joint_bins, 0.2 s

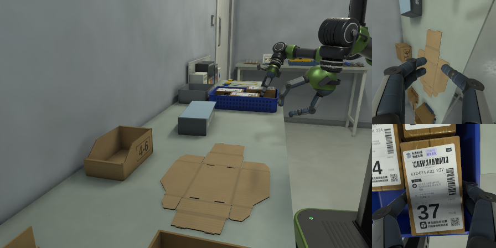R joints 35 -11 103 44 -94 60, 422 -339 68, 34 -5 -94, -16 -99 0, 84, tips 0 -49 145, 12 51 147, -12 51 147. L joints 33 -10 119 3 -105 -38, 445 373 165, 70 -8 -71, -71 9 -70, 29, tips 0 23 145, 12 -23 147, -12 -23 146. Torso joints 757. Base. Camera 639 1218 374, 12 -94 -30, -99 -13 -1

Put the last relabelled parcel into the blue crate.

128 128 124 128 131 125 140 128 128 128 128 128 128 128 128 128 128 128 128 128 128 128 59 128 128 128 128 128 128 128 128 128 128 128 128 128
